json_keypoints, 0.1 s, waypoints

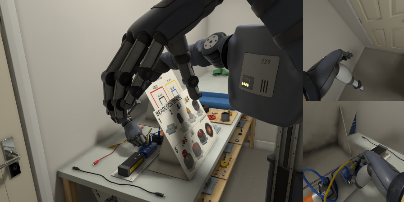R 271 -461 42, -54 23 -81, 34 94 4, 2, tips 18 34 107, 19 56 107, 6 45 63, -10 44 55, -22 42 51. L 575 237 503, 0 0 -100, -100 0 0, 96, tips 15 12 123, 21 -106 124, 4 -106 125, -13 -107 122, -28 -104 102. Camera 718 513 600, -42 -86 -31, -89 45 -4
{"right": {"points": [336.6, -489.4, 138.6, 267.8, -471.7, 41.3, 275.2, -451.2, 42.2], "thumb": [18.5, 34.0, 106.6], "index": [18.6, 56.5, 107.4], "middle": [6.4, 45.2, 62.5], "ring": [-9.8, 43.7, 55.5], "little": [-21.7, 41.7, 50.7]}, "left": {"points": [574.7, 236.5, 622.5, 516.6, 236.5, 502.6, 632.6, 236.6, 502.5], "thumb": [15.1, 12.0, 123.1], "index": [21.1, -105.7, 124.2], "middle": [4.0, -106.2, 125.3], "ring": [-12.5, -106.9, 121.5], "little": [-28.1, -104.4, 102.2]}}

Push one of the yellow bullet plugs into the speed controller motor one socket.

{"right": {"points": [336.7, -489.2, 126.6, 268.0, -471.3, 29.3, 275.2, -451.4, 30.2], "thumb": [19.3, 55.0, 94.6], "index": [22.5, 38.4, 95.0], "middle": [6.4, 44.5, 63.1], "ring": [-9.9, 43.5, 55.5], "little": [-21.3, 41.7, 50.8]}, "left": {"points": [574.4, 235.5, 622.0, 516.3, 235.1, 502.1, 632.3, 236.0, 502.0]}}
